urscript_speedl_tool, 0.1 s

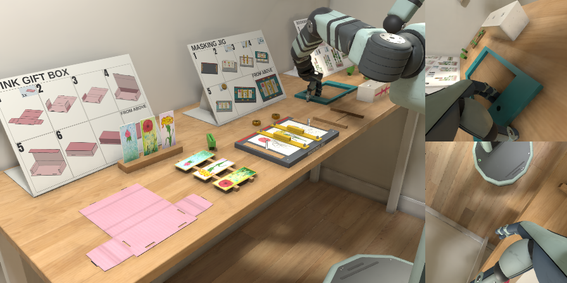R 732 410 1397, 83 38 42, -33 93 -17, 81, tips 12 -10 103, 20 89 104, 5 90 105, -8 34 55. L 413 519 1523, 0 100 0, -68 0 -73, 56, tips 12 -4 105, 20 -72 105, 5 -73 105, -8 -33 55. Base. Camera 531, 0 43 90, 100 0 0

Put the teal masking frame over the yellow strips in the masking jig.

speedl(in_tool([0.000, 0.000, 0.000, 0.00, 0.00, 0.00]), a=5) # right
rq_move(2) # right
set_thumb([0.000, 0.000, 0.000]) # right
set_index([0.000, 0.000, 0.000]) # right
set_middle([0.000, 0.000, 0.000]) # right
set_ring([0.000, 0.000, 0.000]) # right
speedl(in_tool([0.000, 0.000, 0.000, 0.00, 0.00, 0.00]), a=5) # left
rq_move(105) # left
set_thumb([0.000, -0.010, 0.000]) # left
set_index([0.000, 0.015, 0.000]) # left
set_middle([0.000, 0.013, -0.008]) # left
set_ring([0.000, 0.000, 0.000]) # left
set_base([0.000, 0.000, 0.00])
